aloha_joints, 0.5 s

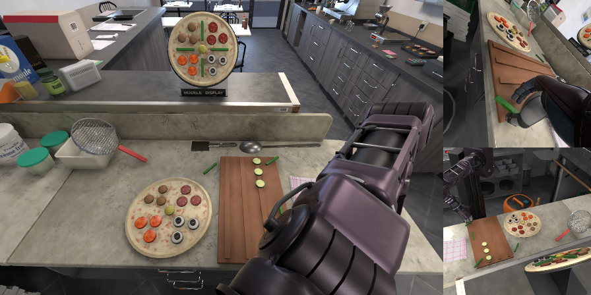R joints 16 96 -130 131 -72 -66 140, 65 -333 31, 0 0 -100, 100 -6 0, 26, tips 13 20 105, 20 59 106, 6 59 105, -8 34 55, -18 33 50. Torso joints 856. Base. Head -48 44. Camera 103 -65 631, 48 -53 -70, -75 -67 0
[0.281, 1.668, -2.264, 2.294, -1.252, -1.160, 2.448, 0.33, 0.013, 0.020, 0.105, 0.020, 0.059, 0.106, 0.006, 0.059, 0.105, -0.008, 0.034, 0.055, -0.018, 0.033, 0.050, 0.856, 0.000, 0.000, 0.000, -0.843, 0.775]

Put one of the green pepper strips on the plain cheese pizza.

[0.279, 1.650, -2.266, 2.279, -1.246, -1.169, 2.452, 0.33, 0.013, 0.020, 0.105, 0.020, 0.059, 0.106, 0.006, 0.059, 0.105, -0.008, 0.034, 0.056, -0.017, 0.033, 0.049, 0.856, 0.000, 0.000, 0.000, -0.843, 0.775]
